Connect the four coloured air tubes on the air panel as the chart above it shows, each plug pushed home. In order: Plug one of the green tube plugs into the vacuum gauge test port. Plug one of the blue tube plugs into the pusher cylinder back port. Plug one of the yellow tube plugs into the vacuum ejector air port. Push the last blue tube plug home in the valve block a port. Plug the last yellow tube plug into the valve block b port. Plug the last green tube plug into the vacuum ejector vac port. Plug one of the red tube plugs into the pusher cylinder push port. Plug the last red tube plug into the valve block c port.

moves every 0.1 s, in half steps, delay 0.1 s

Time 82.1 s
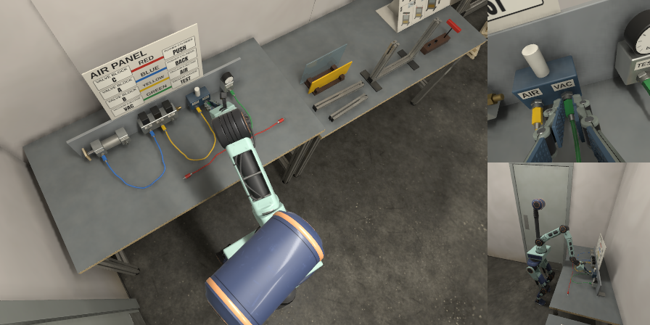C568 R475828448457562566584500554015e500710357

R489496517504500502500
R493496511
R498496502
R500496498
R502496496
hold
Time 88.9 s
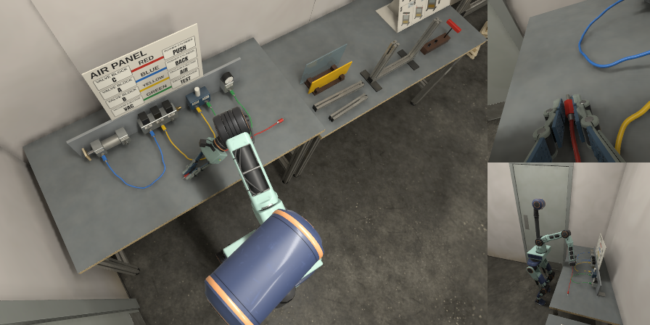C568 R455839370431557455445500583015e501721365

R455466481500524500500
R446470478500532500500
R444472478500534500500
R442472478500536500500
R444474478500536500500e485460453
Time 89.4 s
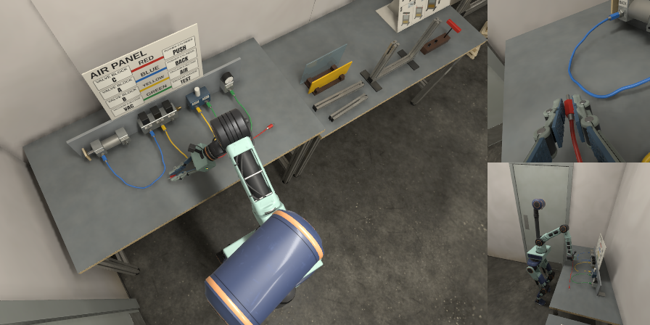C568 R442830365422557474468500595015e500709356

R444476480500536500500
R445478484500536500500
R449480492500536500500
R452482495500536500500e468478442
R454484501500536500500e457484431
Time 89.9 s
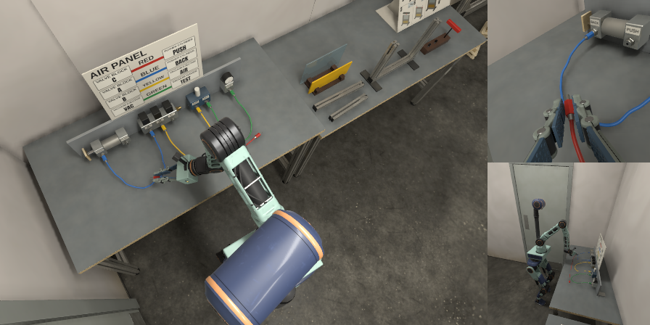C568 R427824360418557502502500600015e495699343

R456486507502536500500e455488427
R461490515502538500500e455492427
R461492521500538500500e457498427
R464494527500538500500e459502427
R464496533502538500500e457508427
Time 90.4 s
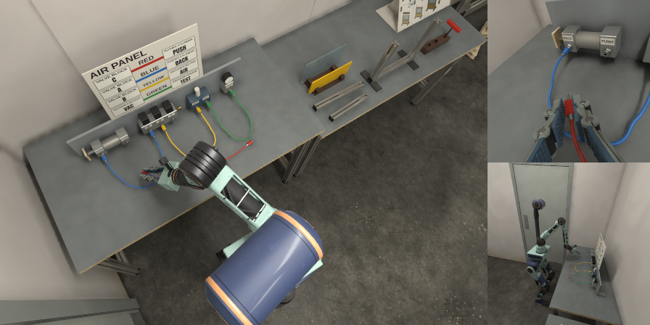C568 R416821363423557529535501594015e483697325

R469498538502538498500e457514427
R471500542502538500500e459520427
R471500542502538500500e459528427
R471500544502538500500e456534421
R469500544502538500500e454544415
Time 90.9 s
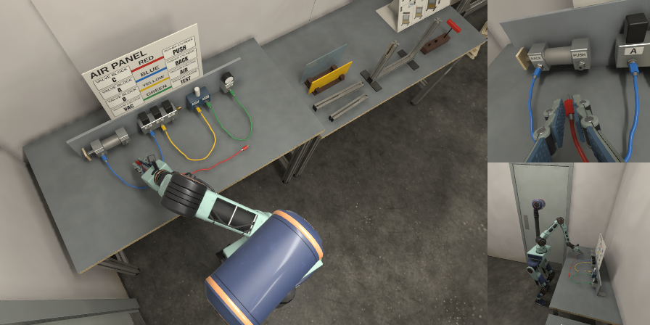C568 R408821373438558553565501576015e472701306

R469504546502538500500e452560413
R465514549502532500500e448578423
R465524549502522500500e450586445
R471528544502514500500e460576471
R480524531e475554492
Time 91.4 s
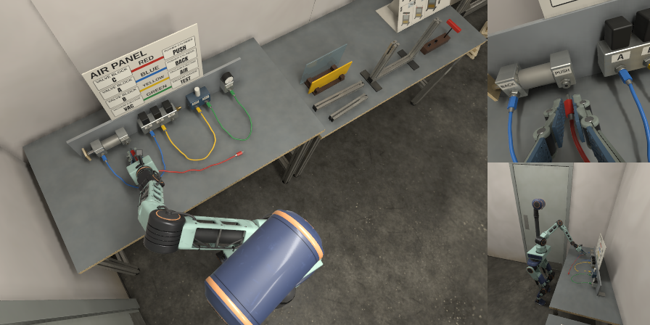C568 R399824385455558568584500555015e460717288

R489514519
hold
hold
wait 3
R498500500
R496502500500498500500
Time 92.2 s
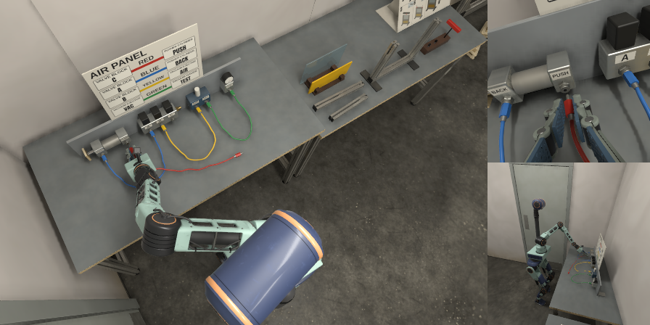C568 R397827388456557569584500554015e456724287

R496504500e498504502
R496502502498498498500e498504500
R494500506e496506504
R493500511e497504510
R491500513
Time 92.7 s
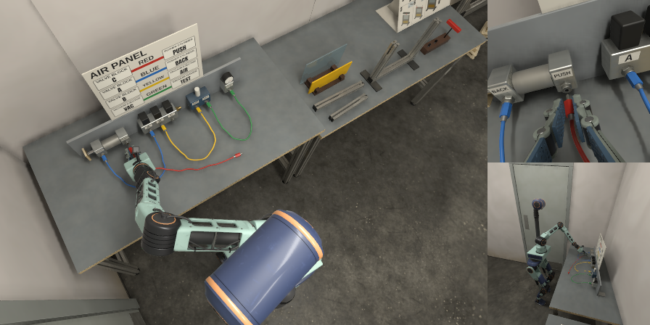C568 R396827389455558568583500555015e456725288

R493500511
R495500510
R495500508
hold
hold
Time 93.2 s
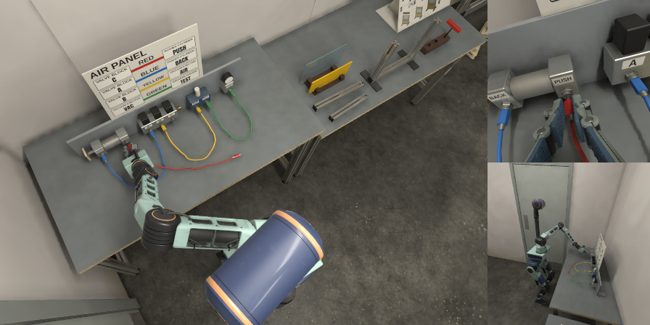C568 R394827392455558568583500555015e455726290

R493500511
R489498517
R487498521
R486498523
R486498523
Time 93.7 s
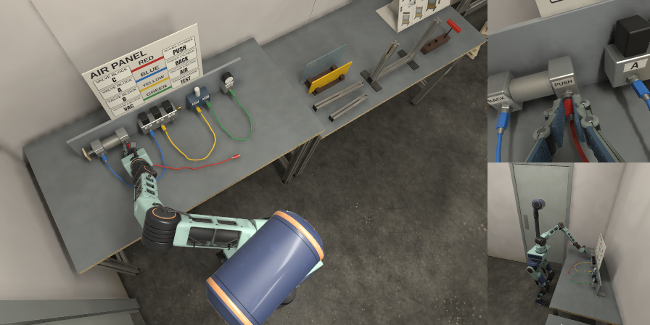C568 R393827393456559567583500555015e455726292

R489498519
hold
R489498517504500504500
R495498510
R498496502
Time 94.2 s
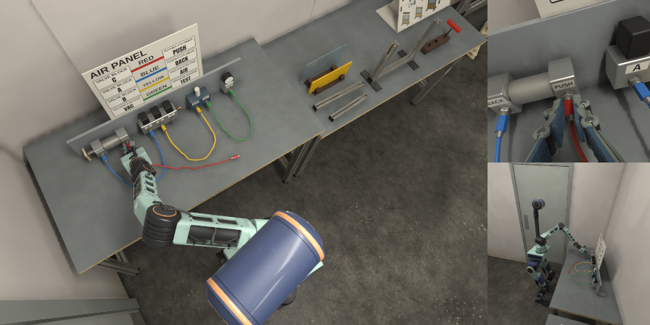C568 R392827394456560567584500555015e455727293

R502496498
R504496498
R504496498
hold
hold
R502496496500500500519
